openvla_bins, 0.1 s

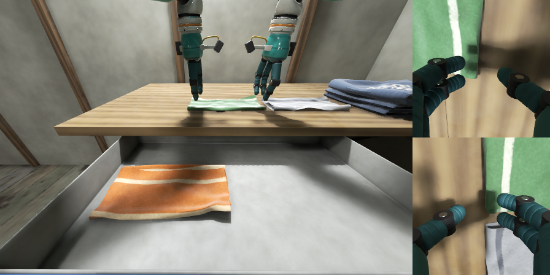R 180 -142 432, -6 82 57, -1 -57 82, 34, tips 0 -26 146, 12 25 147, -12 25 146. L -32 -143 432, 5 82 58, 0 58 -82, 34, tips 0 26 146, 12 -25 147, -12 -25 147. Base. Head 0 30. Camera 980, 0 -87 -50

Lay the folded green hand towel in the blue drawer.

128 129 135 126 128 128 69 128 127 128 128 128 128 128 128 128 128 130 134 126 128 128 77 128 129 128 128 126 128 128 127 128 128 128 128 128 128
